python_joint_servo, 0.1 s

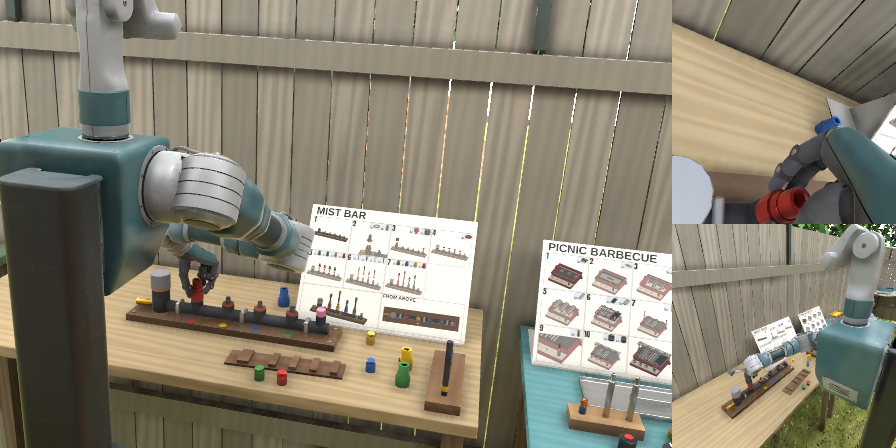R joints 58 11 -85 91 23 -100 104, 528 67 84, 0 0 -100, 88 -47 0, 22, tips 14 26 124, 24 62 125, 5 65 125, -10 43 56, -22 42 51. Torso joints 820. Base. Camera -869 -568 745, 93 20 -30, 22 -97 5
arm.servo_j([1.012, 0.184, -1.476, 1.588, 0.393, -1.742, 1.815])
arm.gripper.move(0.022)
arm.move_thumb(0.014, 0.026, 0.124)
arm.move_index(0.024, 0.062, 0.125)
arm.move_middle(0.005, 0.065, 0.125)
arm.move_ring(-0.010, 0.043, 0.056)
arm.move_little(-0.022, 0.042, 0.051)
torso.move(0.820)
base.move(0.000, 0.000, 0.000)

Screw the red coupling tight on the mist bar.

arm.servo_j([1.009, 0.173, -1.464, 1.573, 0.400, -1.760, 1.827])
arm.gripper.move(0.007)
arm.move_thumb(0.017, 0.053, 0.115)
arm.move_index(0.022, 0.050, 0.120)
arm.move_middle(0.005, 0.051, 0.119)
arm.move_little(-0.021, 0.042, 0.051)
